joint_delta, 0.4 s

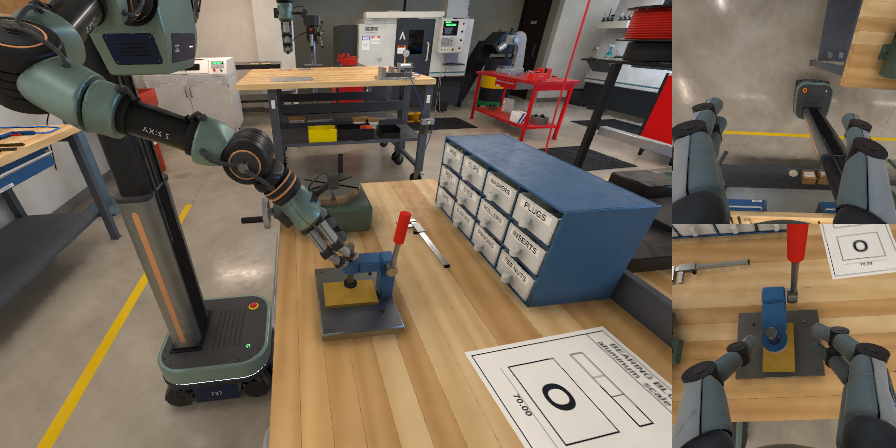R joints -20 69 86 74 -30 83, 494 -585 159, 63 0 -78, 0 -100 0, 58, tips 0 -38 145, 12 38 146, -12 37 146. L joints -8 141 118 -46 60 -70, 412 360 456, 0 0 -100, 0 -100 0, 126, tips 0 75 145, 12 -74 147, -12 -74 147. Torso joints 937. Camera 422 -1073 499, 10 85 -51, 99 -12 -1

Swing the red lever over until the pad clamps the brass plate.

R681467459475337469500t500500500i500500500m500500500 L502499502499500501500
